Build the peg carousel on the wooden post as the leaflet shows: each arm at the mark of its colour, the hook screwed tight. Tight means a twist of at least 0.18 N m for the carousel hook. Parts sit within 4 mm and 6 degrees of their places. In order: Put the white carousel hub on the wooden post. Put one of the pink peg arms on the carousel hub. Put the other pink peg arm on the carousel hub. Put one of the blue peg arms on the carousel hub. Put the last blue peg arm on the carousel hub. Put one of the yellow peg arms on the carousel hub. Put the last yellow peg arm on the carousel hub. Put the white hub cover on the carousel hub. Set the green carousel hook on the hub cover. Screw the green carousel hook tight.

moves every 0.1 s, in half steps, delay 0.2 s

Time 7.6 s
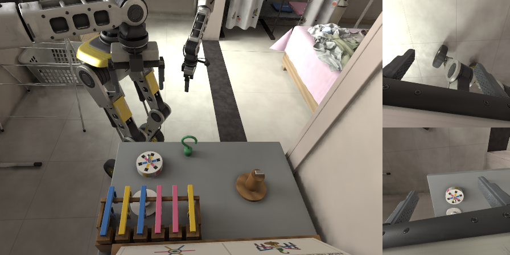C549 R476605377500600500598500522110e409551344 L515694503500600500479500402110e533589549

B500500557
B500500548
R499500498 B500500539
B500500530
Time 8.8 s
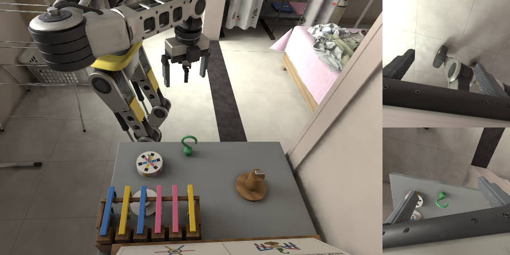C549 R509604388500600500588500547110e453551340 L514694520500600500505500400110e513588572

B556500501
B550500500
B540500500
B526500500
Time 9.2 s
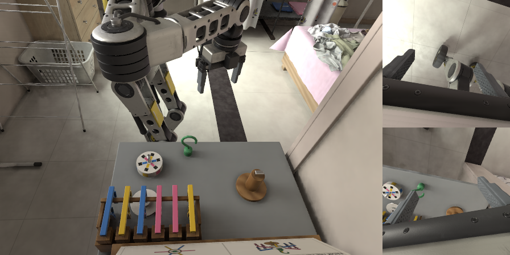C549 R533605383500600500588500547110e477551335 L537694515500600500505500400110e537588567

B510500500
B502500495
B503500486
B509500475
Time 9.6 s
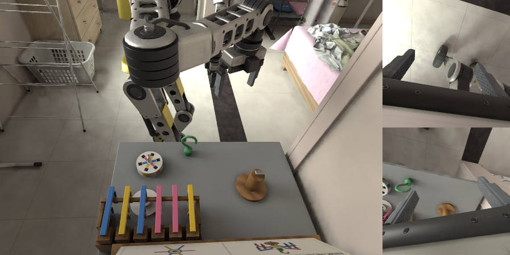C549 R542605381500600500588500547110e489551332 L547694513500600500505500400110e549588564

R502502499 B514500465
L502500499 B518499455
R499500498 B521499447
B523499439
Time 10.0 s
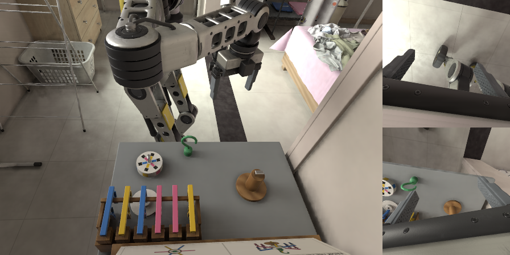C549 R539605375500600500592500539110e483551331 L555694506500600500497500400110e558588559

B525499433
L499500498 B527498428
B529498424
B530498420
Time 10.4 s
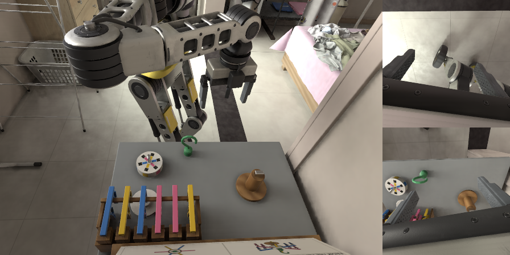C549 R531604363500600500598500522110e469551330 L571694489500600500478500402110e583588540

R498500501 B530498419
B530497419
L500500500 B530497421
B529498423
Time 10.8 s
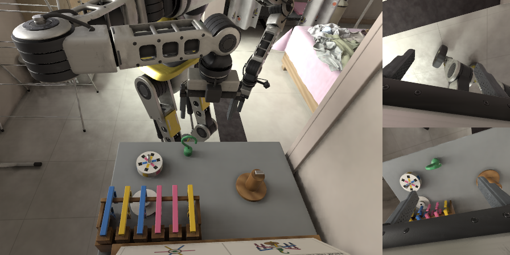C549 R520605351500600500600500501110e450551332 L585694465500600500459500409110e611589510

B527499427
R500500500 B525499433
B523498440
B520498447
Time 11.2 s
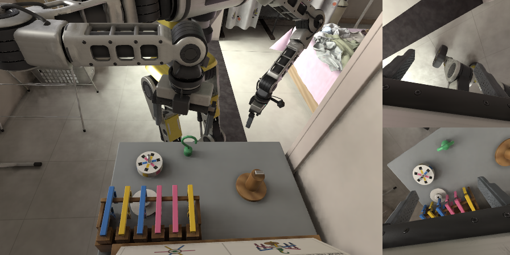C549 R503605340500600500597500475110e432552339 L595694434500600500437500423110e630589474

R500500500 B517499455
L501500502 B513500464
B509500475
B505500485
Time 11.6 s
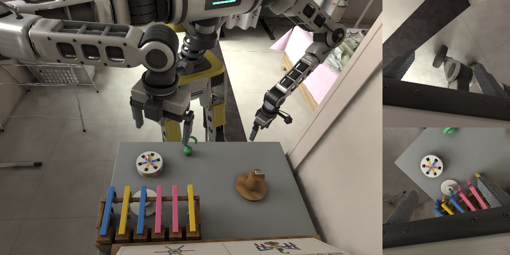C549 R491605335500600500592500461110e421552345 L597694414500600500426500433110e638589447

R503500501
hold
L501500502
hold
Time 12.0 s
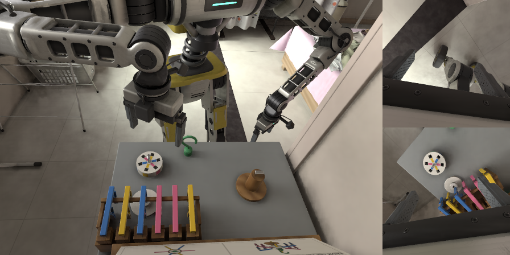C549 R489605335500600500591500457110e418551348 L597694410500600500423500436110e639589438

hold
R500502500500504500500
R498504501500510500500
R497508502500518500500
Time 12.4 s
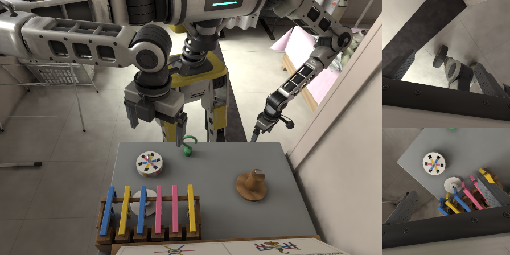C549 R489605335500600500590500457110e418551348 L597694410500600500423500436110e639589439

R498510504500524500500
R496514505500530500500
R496516505500534500500
R493518504500536500500
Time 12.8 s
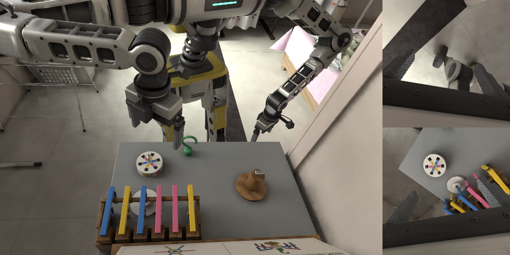C549 R489606335500600500583500444110e418552348 L597694410500600500423500436110e639589439

R492518506500536500500
R493518504500536500500
R496518505500534500500
R496518505500534500500
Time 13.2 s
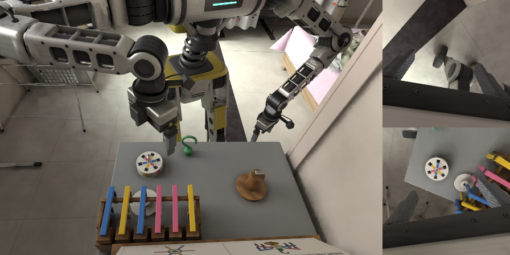C549 R487610336500600500565500424110e416553349 L597694410500600500423500436110e639589439

R496518505500536500500
R496518505500536500500
R495516503500534500500
R493516504500534500500
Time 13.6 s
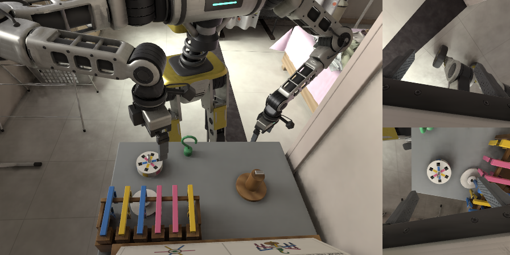C549 R486614337500600500546500411110e416554350 L597694410500600500423500436110e639589439

R494518506500536500500
R496518505500536500500
R496516505500534500500
R493516504500534500500
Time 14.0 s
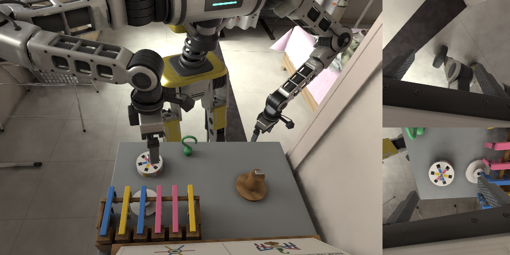C549 R485618338500600500518500402110e415555351 L597694410500600500423500436110e639589439

R493516504499536498500
R494516506499536498500
R496516505500536500500
R496516505500534500500
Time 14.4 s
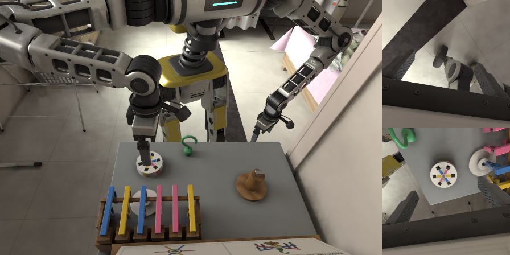C549 R484622339500600500491500400110e414556352 L597694410500600500423500436110e639589439

R496518505500534500500
R496518505500536500500
R496518505500536500500
R493516504500534500500
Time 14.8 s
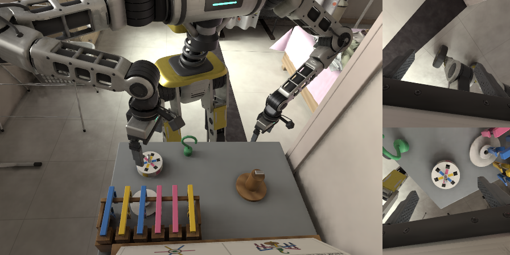C549 R483625340500600500466500406110e413557353 L597694410500600500423500436110e639589439

R493516504500534500500
R495516503500532500500
R497514502500528500500
R497510502500520500500
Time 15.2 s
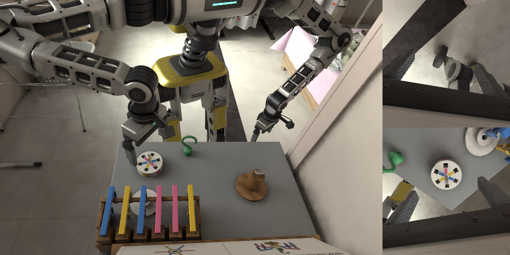C549 R482629341500600500442500418110e413558354 L597694410500600500423500436110e639589439

R497506502500512500500
R498502501500506500500
hold
hold
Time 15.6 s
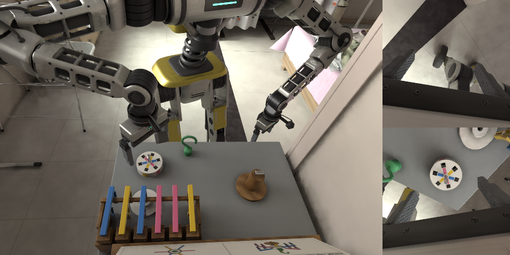C549 R481631342500600500432500427110e412559354 L597694410500600500423500436110e639589439

R500504500e504496495
R500512500500500500496e504496495
R502522499
R501532502500500500491
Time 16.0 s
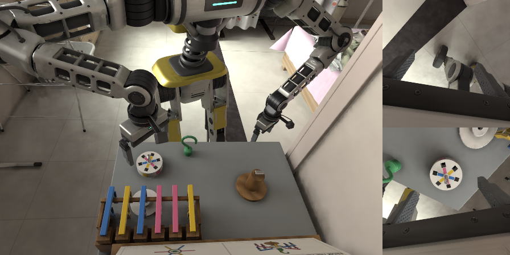C549 R481631342500600500432500427110e412558354 L597694410500600500423500436110e639588439

R500540500
R500546500500500500495
R500548500
R502548499500500500497
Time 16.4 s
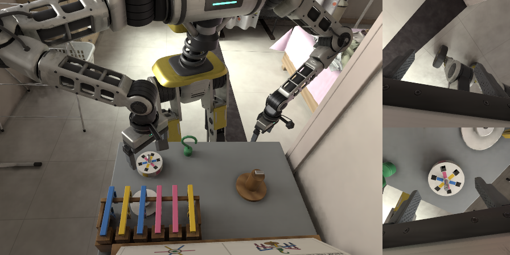C549 R481639342500600500432500427096e414559352 L597694410500600500423500436110e639588439

R502544499
R503536501
R500524500
R500514500
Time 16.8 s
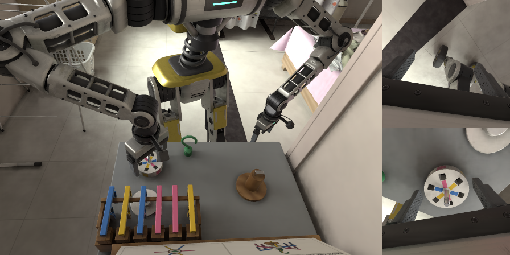C549 R482649341500600500432500427093e417563350 L597694410500600500423500436110e639588439

hold
hold
hold
R500500500502500499460
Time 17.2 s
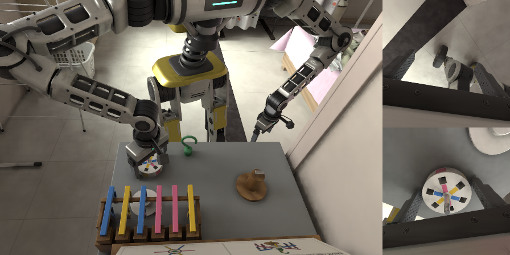C549 R482652342500600500432500427093e418564349 L597694410500600500423500436110e639588439

R500500500502500499460
R499500498500500500460
R499500498498498501490
R500500500500500500490
R500500500500500500490
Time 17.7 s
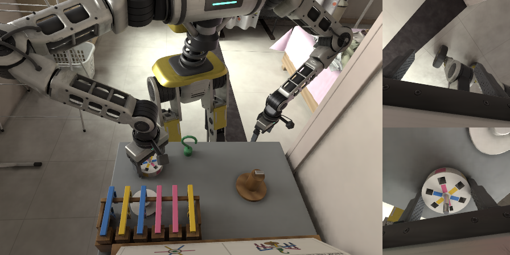C549 R482652342500600501432501427077e418564349 L597694410500600500423500436110e639588439

hold
hold
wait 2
R500494500
R500486500500498500500
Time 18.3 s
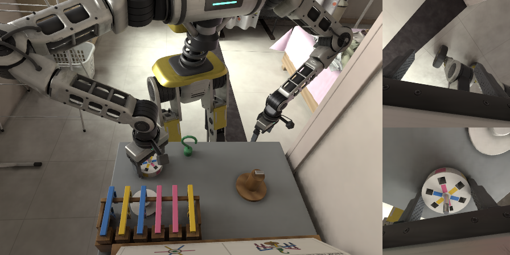C549 R482651341500600500432500427077e418564349 L597694410500600500423500436110e639588439

R501474502
R503462501500496500500
R504448499500494500500
R506440498500494500500
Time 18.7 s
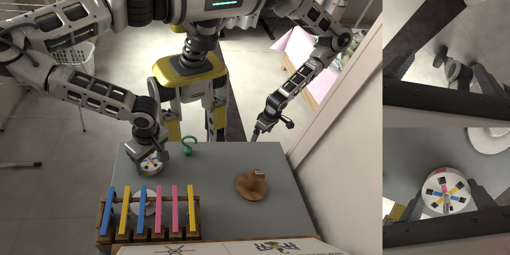C549 R482648342500600500433500426077e417563350 L597694410500600500423500436110e639588439

R509436496500492500500
R513434494500490500500
R522440493500488500500e512482485
R535448491501486502500
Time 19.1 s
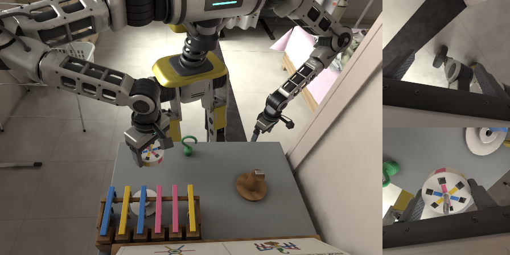C549 R483634341500600500437500422077e415560352 L597694410500600500423500436110e639588439

R548460490501482502500
R559470487500480500500
R566478483500478500500
R571482480500476500500
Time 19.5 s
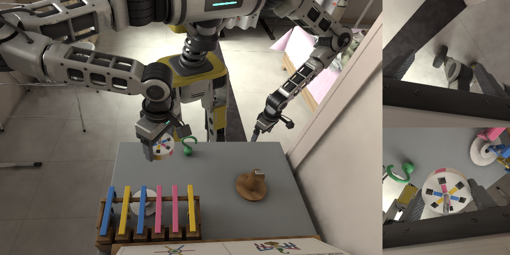C549 R492624339500600500447500415077e420557346 L597694410500600500423500436110e640589439

R571486480499476498500
R570490483499478498500
R570496483499478498500
R570500483502478499500e569494466
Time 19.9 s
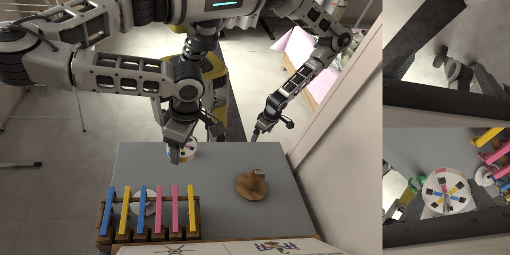C549 R505621335500600500460500408077e433556335 L597694410500600500423500436110e640589439

R572500481502478499500
R573500480499476498500
R576500484499476498500
R576500484500478500500
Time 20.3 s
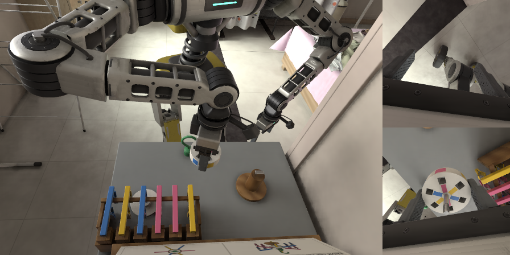C549 R520620332500600501476501403077e449555328 L597694410500600500423500436110e639588439

R574500485500480500500
R568502486499480498500
R554502491499482498500
R542500491499486498500
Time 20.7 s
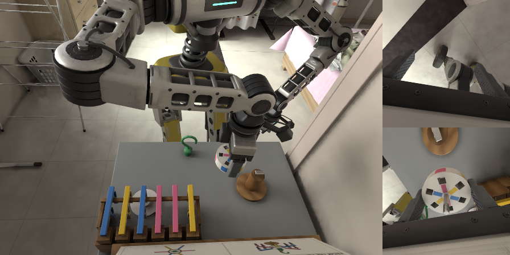C549 R538621328500600501494501400077e465556324 L597694410500600500423500436110e639589439

R529498493500492500500
R518500495500496500500
R508500497
hold
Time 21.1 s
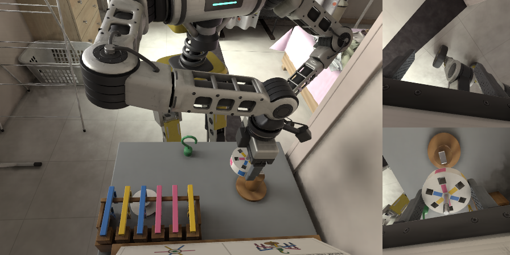C549 R546621326500600501503501400077e474556324 L597694410500600500423500436110e639589439

hold
R504500499
R512504499
R521508498
R528512498
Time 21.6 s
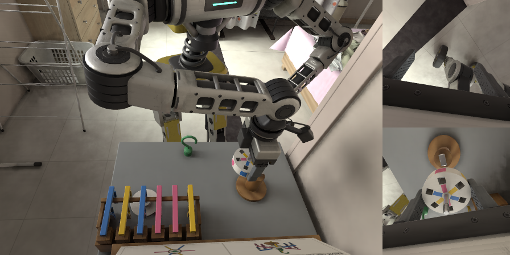C549 R547621326500600501504501400077e475557324 L597694410500600500423500436110e639589439

R533516500
R534520501
R531522499
R525520498
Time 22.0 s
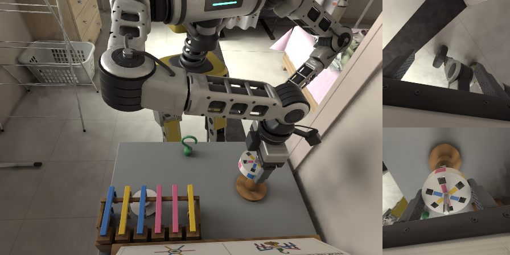C549 R553623325500600501504501400077e481558325 L597694410500600500423500436110e639589439

R516516499
R507510500
R502506499
R500502500
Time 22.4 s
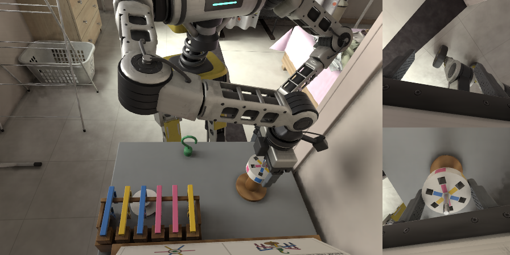C549 R558628325500600501504501400077e487561326 L597694410500600500423500436110e639589439

hold
hold
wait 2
R497500499500498500500
R497502499
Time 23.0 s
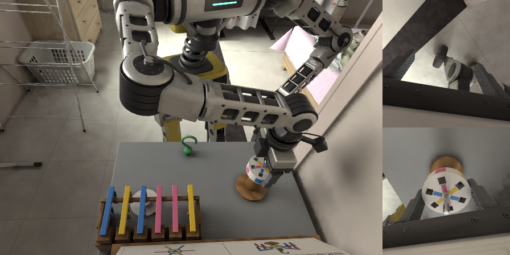C549 R558628325500600501504501400077e487561326 L597694410500600500423500436110e639589439

R498506501
R499506503
R501506502
R500506500
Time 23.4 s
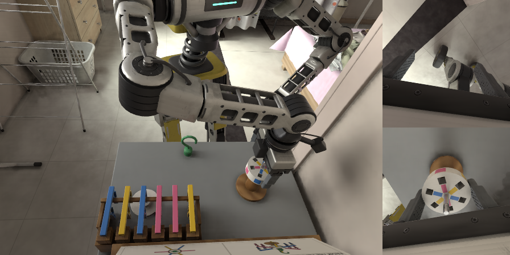C549 R558629325500600501505501400077e487561326 L597694410500600500423500436110e639589439

R499506498
R499506498
R502504499
hold
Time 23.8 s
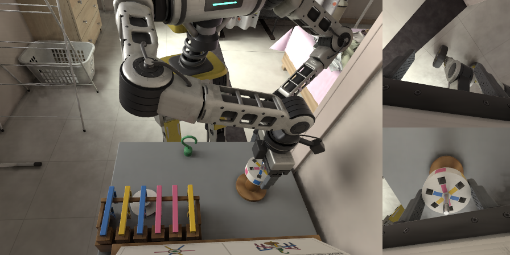C549 R558630325500600501505501400077e487562326 L597694410500600500423500436110e639589439

R500502500
hold
hold
hold
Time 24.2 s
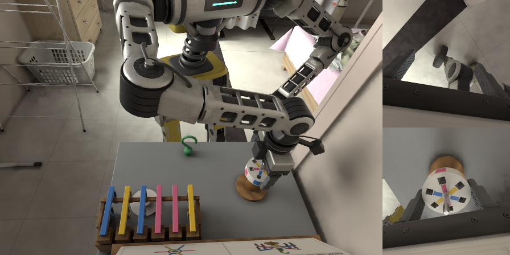C549 R558631325500600501505501400077e487562326 L597694410500600500423500436110e639589439

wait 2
R499504498
R501506497
R501508497
R502508499
R500508500
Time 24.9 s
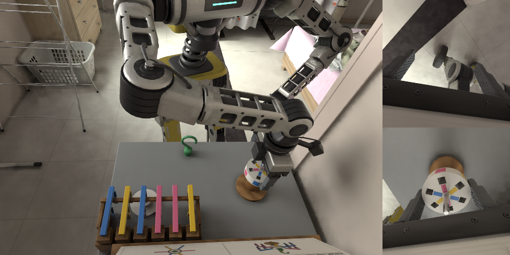C549 R558632325500600501505501400077e487563326 L597694410500600500423500436110e639589439

R500506500
hold
R500506500
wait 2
R500508500
hold
R500510500
R500512500
R500516500
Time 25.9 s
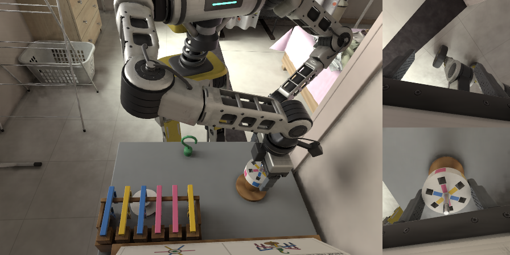C549 R558633325500600501505501400077e487563326 L597694410500600500423500436110e639589439

R500518500
R499518498
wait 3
R499514498
R498510501
R498506501
R498500501
R498496501
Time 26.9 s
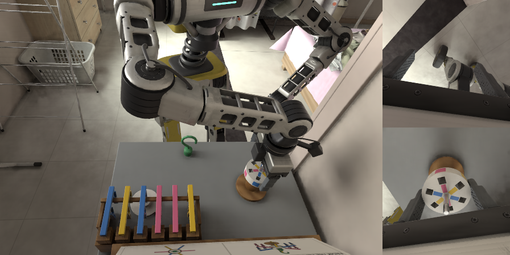C549 R558633325500600500504500400077e487563326 L597694410500600500423500436110e639589439

R500496500
R500496500
hold
R500498500
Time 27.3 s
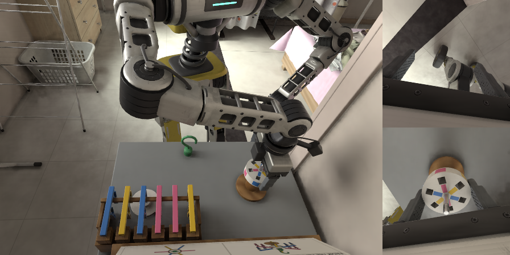C549 R558632325500600501505501400077e487563326 L597694410500600500423500436110e640589439

hold
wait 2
R500502500
R500506500
R501508502
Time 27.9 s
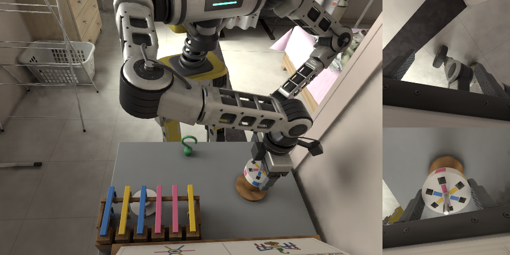C549 R558632325500600501505501400077e487563326 L597694410500600500423500436110e640588439

R501510502
R501512502
R500518500
R501522502
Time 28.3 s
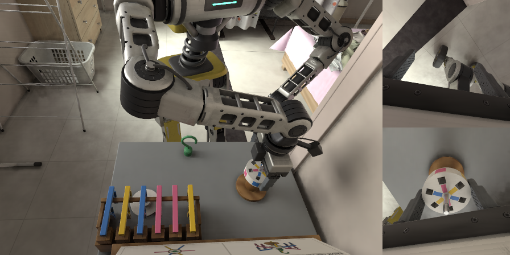C549 R558633325500600500505500400077e487563326 L597694410500600500423500436110e639588439

R501526502
R501528502
R501530502
R501532502
hold
